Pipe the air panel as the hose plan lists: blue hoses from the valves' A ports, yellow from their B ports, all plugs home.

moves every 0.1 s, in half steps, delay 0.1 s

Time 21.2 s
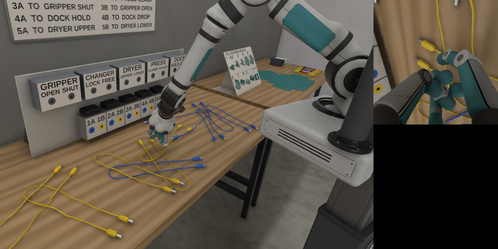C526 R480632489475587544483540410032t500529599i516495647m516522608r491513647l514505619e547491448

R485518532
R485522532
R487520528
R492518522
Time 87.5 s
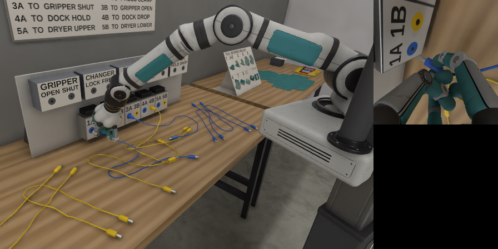C526 R425630480460587530521540411030t500529599i509493645m516522608r490508645l514505618e534518444

hold
hold
hold
hold
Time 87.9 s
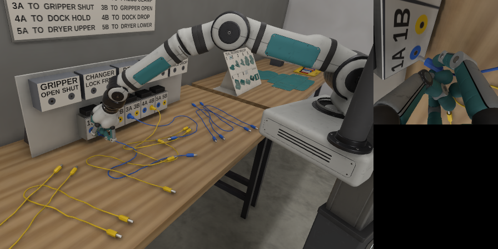C526 R425630480460586530520540411030t500529599i509493645m516522608r490508645l514505619e534519445

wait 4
R500498503500502497500
R496498507498504496500
R495498506495504496500
R495498506
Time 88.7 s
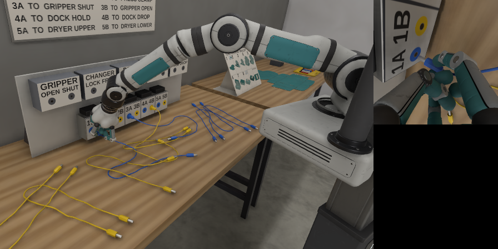C526 R424630481462588530519539410030t500529599i509493645m516522608r490508645l514505618e534523445

R495498506498502499500
R495496506
hold
hold
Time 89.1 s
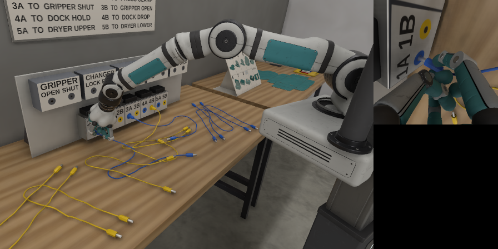C526 R422630482464589529519538409030t500529599i509493645m516522608r490508645l514505619e533526446

hold
Ri483510487r514486487
hold
hold
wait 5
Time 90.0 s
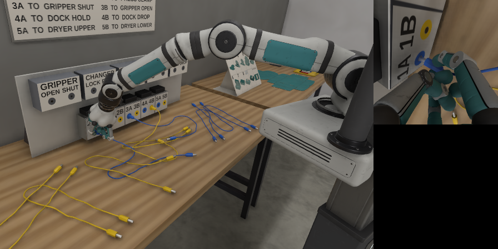C526 R422630482464588529519538409030t500529599i509493645m516522608r490508645l514505619e533525446

hold
R493494508
R485492514
R485494514
R491496508
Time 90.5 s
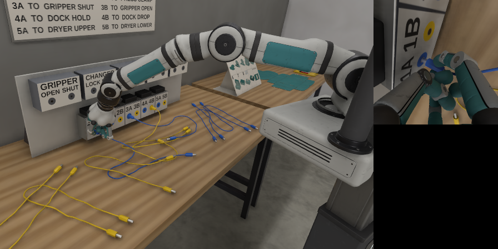C526 R420630484464589529519537409030t500529599i510494645m516522608r492510645l514505618e533530447

hold
hold
R503498500
R507500498
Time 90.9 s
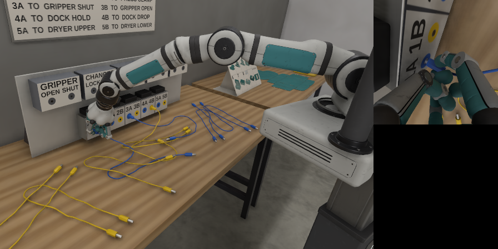C526 R420630484464589529519537409030t500529599i511495645m516522608r492510645l514505619e533530447

R507498498
R504496498
hold
hold
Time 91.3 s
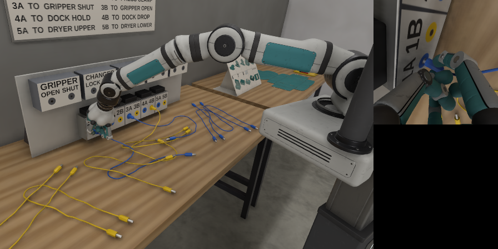C526 R421630484464588529519538409030t500529598i509493645m516522608r491509645l514505619e533528446

Ri509497500r494508500
hold
Ri510497500r495508500
Ri511498500r495508500
Ri504501501r500503501
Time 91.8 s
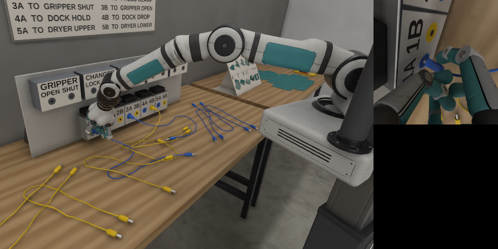C526 R421630484464588529519538409036t500529599i519491644m516522608r485517645l514505619e533528446

Ri501502502r502500502
Ri498502502r503498502
Ri498502501
Rr502499500
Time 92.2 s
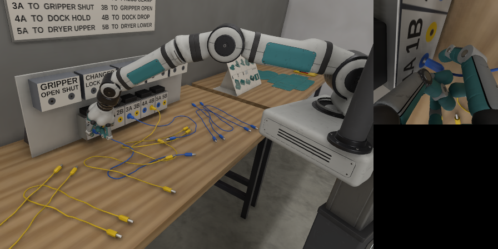C526 R421630484464588529519538409035t500529599i520493646m516522608r487517647l514505618e533528446

hold
hold
R511500493502498501500
R519500487503496503500i500500501
R520500486503496505500
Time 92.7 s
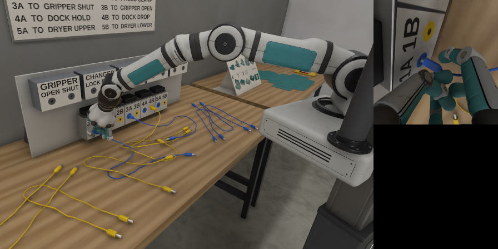C526 R422631482462588530520539410035t500529599i520493646m516522608r488517647l514505619e533525446

R518500489503496505500
R511498493
hold
hold
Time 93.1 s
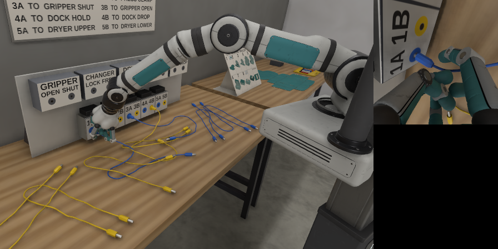C526 R424631481460586530521541411035t500528599i520493647m516522608r488517647l514505618e534521445

hold
Ri487504497r507490497
Ri486505495r508489496
Ri486505494r508488495
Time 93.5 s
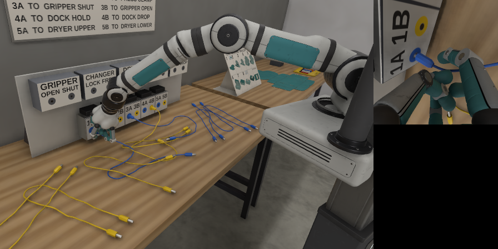C526 R424631481460587530521540411030t500529598i512496645m516522608r493510645l514505619e534521445

Ri486505493r509488493
hold
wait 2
R503498500
hold
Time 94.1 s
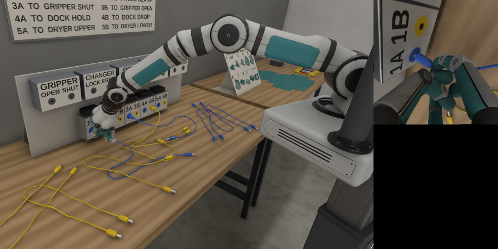C526 R424631481460587530521540411027t500529599i507496644m516522608r494506644l514505618e534521445

hold
hold
R496496505
R491494508
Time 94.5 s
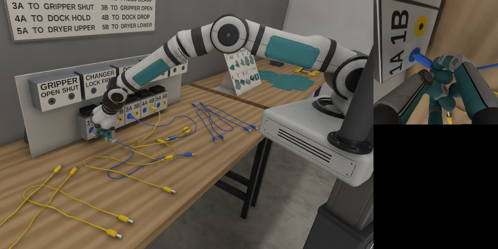C526 R424631481460587530521540411027t500529599i508497645m516522608r495507644l514505619e534522445

R488494511
R485494514r508487491
R481492516i481503487r508483489
R480490514i479501486
